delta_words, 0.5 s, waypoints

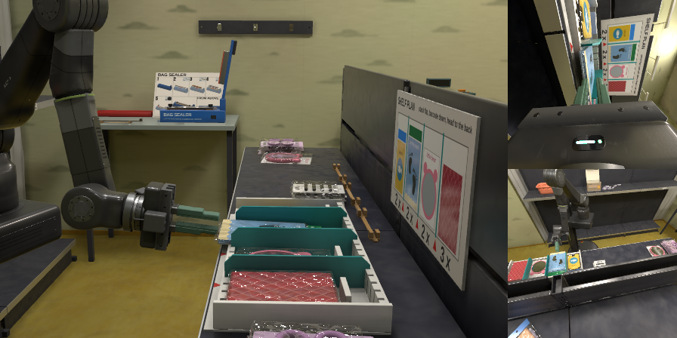R -73 307 945, 99 13 -3, 13 -99 0, 14. Base. Camera 342, 0 22 98, 100 0 0

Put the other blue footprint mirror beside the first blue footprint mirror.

R right 13 up 1 B500500500
